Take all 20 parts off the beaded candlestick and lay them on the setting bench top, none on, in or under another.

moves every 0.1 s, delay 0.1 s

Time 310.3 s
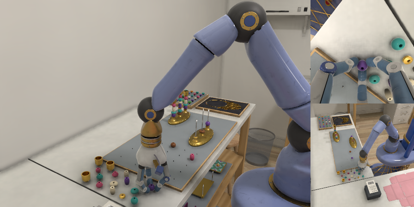C519 R497623411500600500403500525017t500483646i514509646m487508647e554503409

Rt500498500i501500500m498500500
Rt500498500i502501500m498501500
Rt500497500i502501500m497501500
Rt500497500i503502500m496502500
Ri502501500m497502500
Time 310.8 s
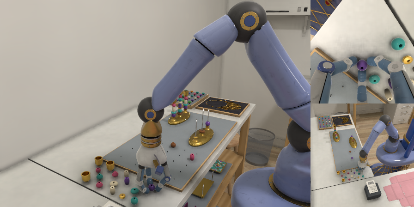C519 R497623411500600500403500525023t500479647i517510647m484509647e554503409

hold
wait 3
R500496500
R500492500
R500486500
R500482500
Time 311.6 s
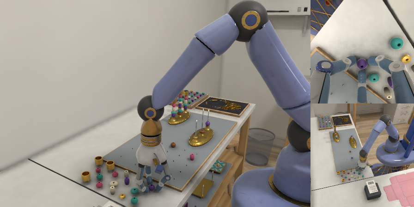C519 R496622411500600500403500525027t500478647i518511647m481510647e555502409

R501479501
R502476503i501500500
R505474508500499499500
R508473514500497499500
R514473522500496500500
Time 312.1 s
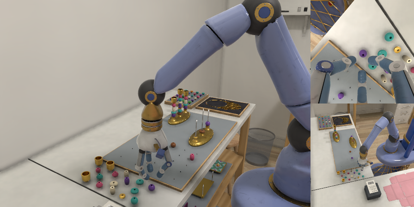C519 R497610412500600501403500524028t500478647i519511647m481510647e562498408

R519473528500495500500i501501500m499501500
R522474534500493500500
R524477538500492499500t500499500m499501500
R526480541500491499500m499501500
R526482542500490499500t500498500i501500500m499501500
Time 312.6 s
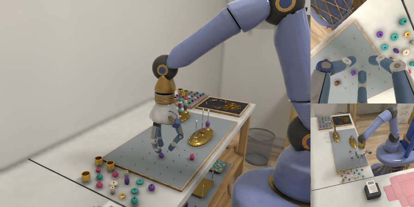C519 R507596428499600500401499514029t500478647i520512647m481511647e576492409

R526484541500489499500t500499500
R527486541501489499500t500499500i501501500m499501500
R527488542501489500500
R528489543501489500500t500499500i501501500m499500500
R528490544500488499500m499500500
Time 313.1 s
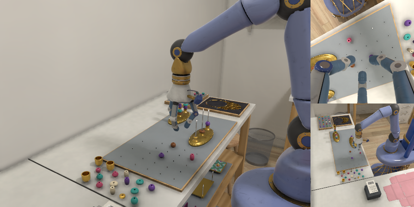C519 R521587451499600500400499494032t500476647i521512647m479512647e584490411

R528492543500488499500
R527494543501489500500
R528495542501489500500
R528496543501490499500
R527498544501490499500
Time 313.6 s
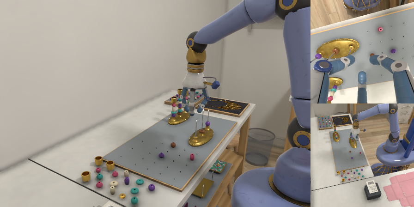C519 R536583474499600500404499472034t500475647i522513647m479512647e586491417

R527500543500491500500
R527501543500492500500
R526504540501493500500
R523507536501494500500
R519511529501496500500
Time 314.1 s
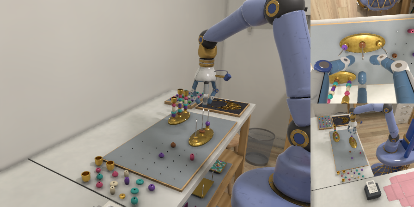C519 R550584498500600499410499457034t500475647i522513647m479512647e585495429

R515514524501497500500
R510517516
R505520508
R502521503
R500521501
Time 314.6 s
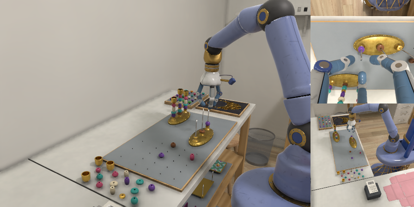C519 R557592509499600500412499452034t500475647i522513647m479512647e584500438

R499522500
R499522499
R500521500
R501521500
R500521500
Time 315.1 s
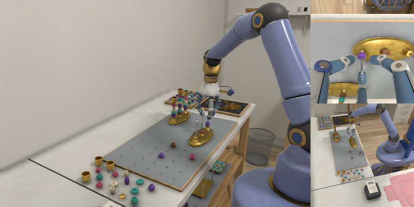C519 R557604509499600500412500453034t500475647i522513647m479512647e583502442

R500518500
R500514500
R500509499
R500504500
hold
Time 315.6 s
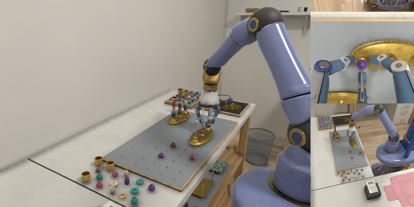C519 R557612509499600500412500453034t500475647i522513647m479512647e581505445

hold
Rt500503500i497498500m503498500
Rt500505500i496497500m505497500
Rt500505500i495497500
Rt500505500i495497500m505497500
Rt500505500i495497500m505497500
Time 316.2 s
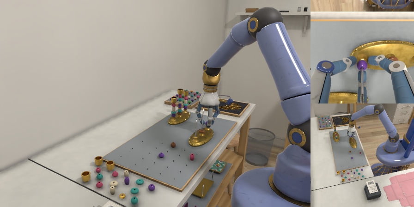C519 R557613509499600500412500453026t500480647i518510647m482510647e581505446

Rt500505500i495497500m505497500
Rt500501500i499499500m501499500
Rt500503498i495497497m505497497
Rt500506497i492496495m508496495
hold
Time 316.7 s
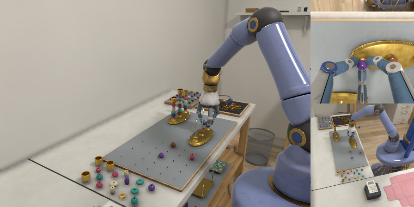C519 R557613509499600500412500453019t500483647i515508647m485508647e581505446

hold
R500496500m506496497
R500492500
R500486500
R500481500
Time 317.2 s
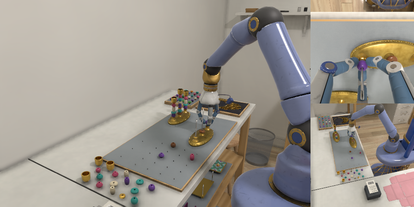C519 R557611509499600500412500453017t500483647i514508646m486508646e582504445

R500479499
R500479500
R500477500
R501477500
R501477500
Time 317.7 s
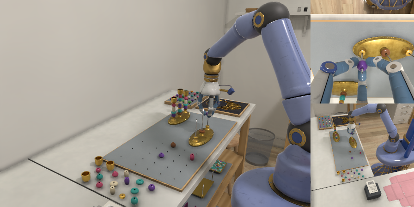C519 R557600509499600500412500453017t500483647i514508646m486508646e583501441

R500477499
R499478497
R496479494
R492482487
R488484480
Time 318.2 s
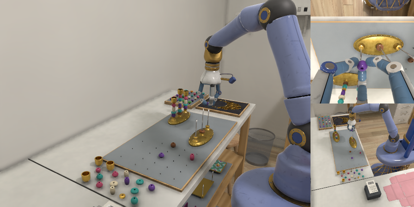C519 R557588508499600500412500453017t500483647i514508646m486508646e585498436

R483488472500499499500
R480491465
R477493459
R475495456499499500500i494496497
R473497455
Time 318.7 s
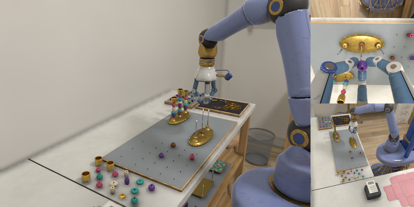C519 R548582492500600501412501452017t500483647i514508646m486508646e586493424

R473500455499499500500
R473502455499498500500
R473503456
R473504456499499501500
R473505455499499501500
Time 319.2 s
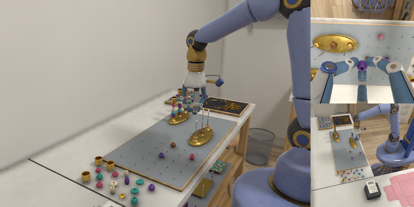C519 R534582467500600501414501450017t500483647i514508646m486508646e587490413

R474506455500498500500
R474508456500498500500
R474509455
R475510455499499500500
R475512455499498500500
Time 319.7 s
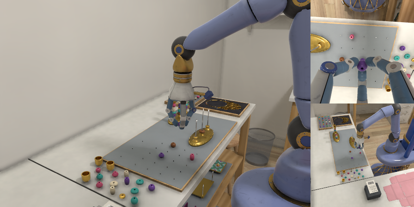C519 R520586443500600501415501448017t500483647i514508646m486508646e586490409

R474514456t500506497i494498497
R474516457499499501500
R475517457499499501500
R475520457
R477522459500498501500
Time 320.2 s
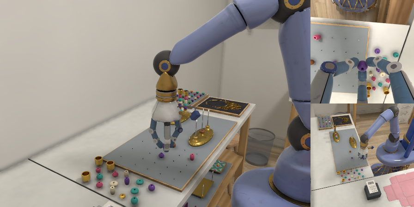C519 R506594418500600501416501446017t500484646i514508646m486508646e577492408

R479524464
R482525470
R487526478
R491526485
R495523492
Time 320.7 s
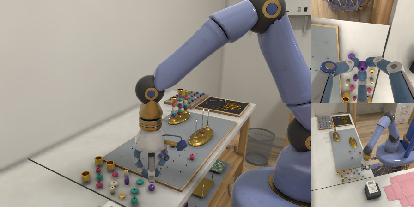C519 R496607400500600501417501444017t500484646i514509646m486508646e562498407

R498519497
R500516499
R500515500
R500514500
R501513501
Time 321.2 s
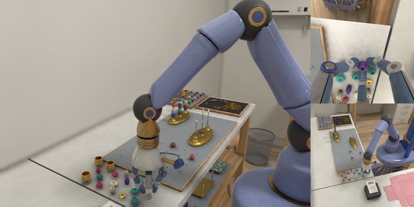C519 R495618398500600501417500444017t500484646i514509646m486508646e556502407

R500511501
R500508501
R500504500
hold
R500500500
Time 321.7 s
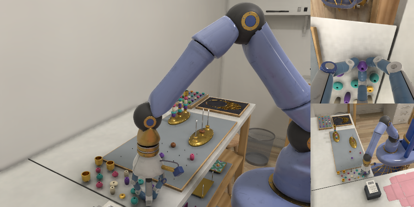C519 R495623398500600501417500444017t500484646i514509646m486508646e553504407

hold
Rt500503499i495497499m505496498
Rt500501499i498499499m502499499
Rt500499500i501500500m499500500
Rt500499500i501501500m499501500
Rt500498500i502501500m498501500
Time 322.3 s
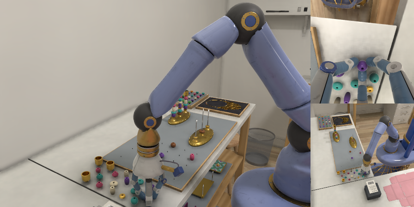C519 R495623398500600501417500444019t500483646i515509646m485509647e553504407

Rt500498500i502501500m498501500
Rt500497500i502502500m498501500
Ri502501500m497501500
Rt500498500m498501500
hold
hold
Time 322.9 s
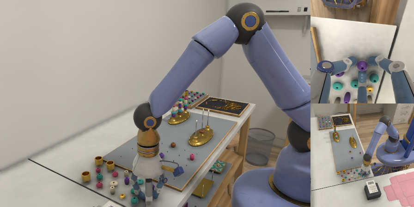C519 R495623398500600501417500444027t500479646i518511647m482511647e553504407

Rt500499500
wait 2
R500496500
R500492500
R500487500
R500482500
R501478501
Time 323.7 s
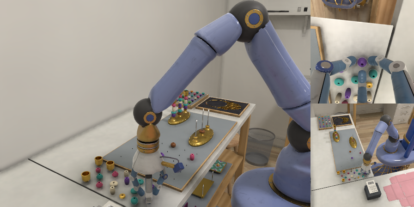C519 R495619398499600501417500444028t500478646i518511647m481511647e555502407

R501477502
R503474507
R507472513
R512471521
R515472529500501499500i501501500m499500500
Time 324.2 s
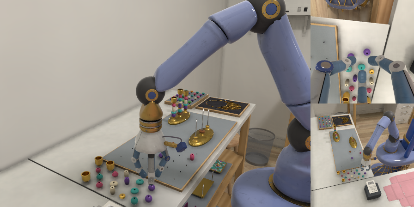C519 R497605402499600501417500444028t500478646i518511647m481511647e563497407

R519475535
R522479539500502499500t500499500m499501500
R524481542
R524483543500502500500
R524487543
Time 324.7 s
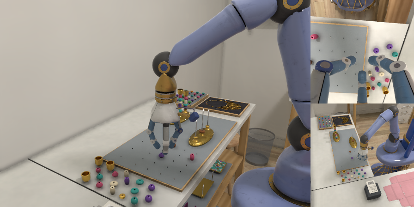C519 R508593422499600500416500446030t500477646i519511647m480511647e577492408

R525489543500502499500i501500500
R525490544
R525491544501502499500
R526493545
R525495546501502500500
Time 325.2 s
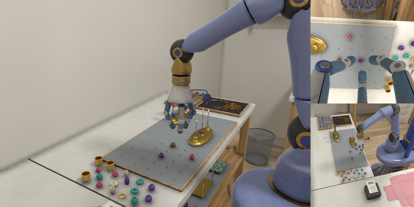C519 R521587446500600500414500449030t500477646i520511647m480512647e585490410

R525497545500502500500
R525498543
R523500541501501499500
R520502537
R517505532501501500500
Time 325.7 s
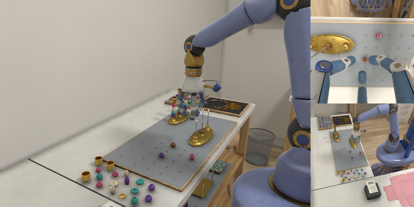C519 R534586470500600500413500451030t500477646i520511647m480512647e586491416

R515507527
R512510520
R507512513
R503516506
R501519502
